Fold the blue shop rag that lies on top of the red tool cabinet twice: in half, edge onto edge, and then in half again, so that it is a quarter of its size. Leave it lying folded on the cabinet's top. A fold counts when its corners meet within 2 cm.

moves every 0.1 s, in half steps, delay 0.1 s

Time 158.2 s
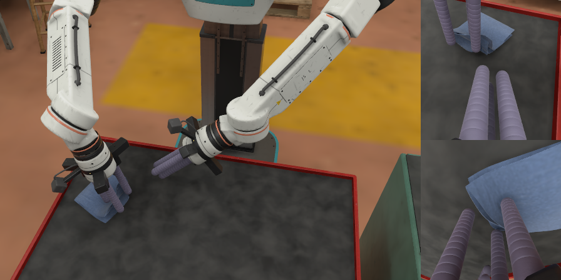C546 R447700392523597494404524517042e421621493 L466690407419558491477482596013e583603468

R500506513505476491500
R500506513506476489497
R500506513505480491500
R502506514502486494500
Re556538490
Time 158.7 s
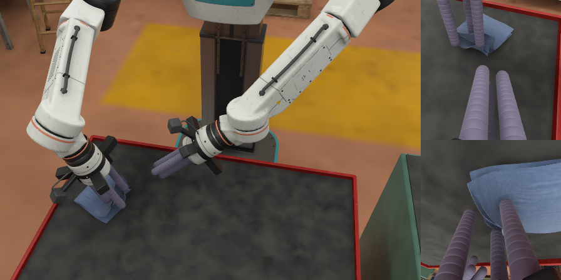C546 R446699394531595504405531498038e430629490 L466690407419558491477482596013e583603468

R501508511501498498500e543530493
Le488500499
hold
R501508511
hold
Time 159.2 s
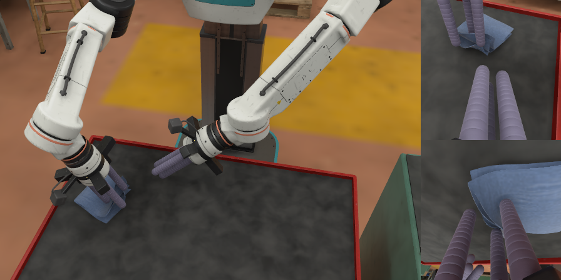C546 R446699394532595505405532495038e436632489 L467690407419558491477482596013e582603468

hold
R502506507496498502500
R503508510494496505500
R502508514492494504500
R500508513492494504500
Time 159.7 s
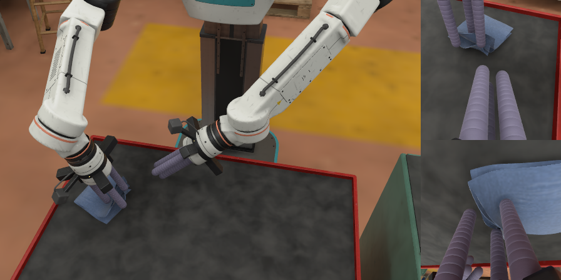C546 R446699394529596503405529493038e429628490 L466690406419558491477482596013e582603468

R501510511494494505503
R503510510491492511503
R501512511488492516500e473484512 L502498501
R501512511485492516500
R498510509485492516500
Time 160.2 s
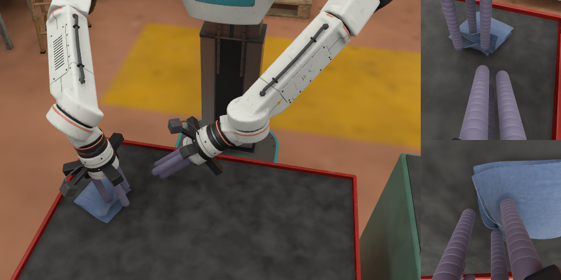C546 R447700395516598493403515482041e416618495 L467690407419558491477482596013e582603468

R500510507485494516500
R501508506485496516500
hold
R499508504498500503500
hold
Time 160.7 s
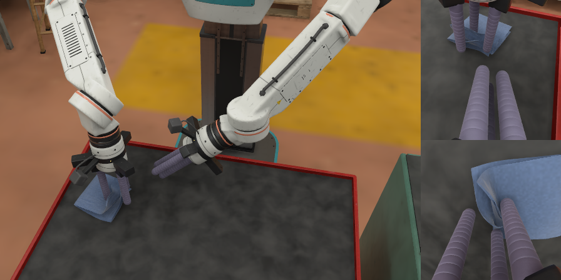C546 R447701396506598484402503478040e414612498 L466690407419558491477482596013e582603468

hold
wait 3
R502508501 L499498502
R504506501
R508506499
R511506496
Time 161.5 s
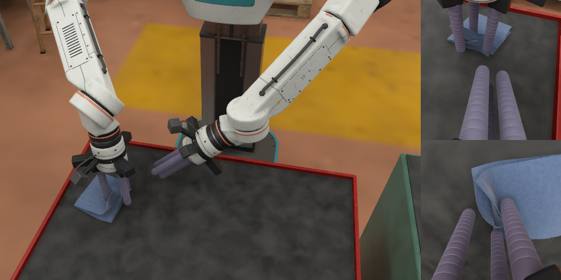C546 R447700395506598484402503479041e415613497 L466690407419558491477482596013e582603468

R514506495
R515506497
hold
hold
hold
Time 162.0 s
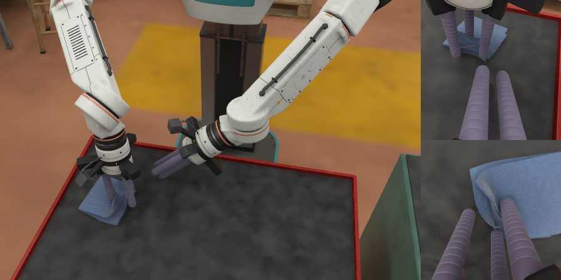C546 R450701394506598484402502478041e417613496 L466690406419558491477482596013e582603468

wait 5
R500502503
R500498503
R505496504
R509498505
R511498506
R509500505
